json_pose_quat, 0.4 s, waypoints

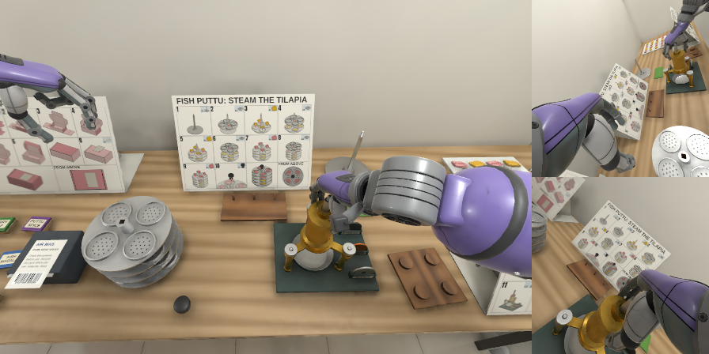R 370 -125 204, 0 0 -100, 96 29 0, 58, tips 15 10 124, 24 85 126, 5 82 125, -10 43 55. L 449 355 364, 0 0 -100, -64 77 0, 52, tips 15 -13 125, 24 -80 125, 6 -80 125, -10 -40 66. Base. Head 0 48. Camera 97 -1 622, 67 0 -74, 0 -100 0
{"right": {"position": [0.370, -0.125, 0.204], "rotation": [0.001, 0.594, 0.804, -0.001], "gripper": 0.058, "thumb": [0.015, 0.010, 0.124], "index": [0.024, 0.085, 0.126], "middle": [0.005, 0.082, 0.125], "ring": [-0.010, 0.043, 0.055]}, "left": {"position": [0.449, 0.355, 0.364], "rotation": [0.000, 0.340, -0.940, 0.000], "gripper": 0.052, "thumb": [0.015, -0.013, 0.125], "index": [0.024, -0.080, 0.125], "middle": [0.006, -0.080, 0.125], "ring": [-0.010, -0.040, 0.066]}, "base": [0.000, 0.000, 0.000], "head": [-0.001, 0.838]}

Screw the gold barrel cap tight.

{"right": {"position": [0.370, -0.126, 0.204], "rotation": [0.000, 0.594, 0.804, 0.000], "gripper": 0.043, "thumb": [0.023, 0.039, 0.120], "index": [0.023, 0.070, 0.124], "middle": [0.006, 0.070, 0.123], "ring": [-0.010, 0.042, 0.056]}, "left": {"position": [0.449, 0.356, 0.364], "index": [0.024, -0.079, 0.125], "middle": [0.006, -0.079, 0.125], "ring": [-0.010, -0.040, 0.065]}, "head": [-0.001, 0.837]}
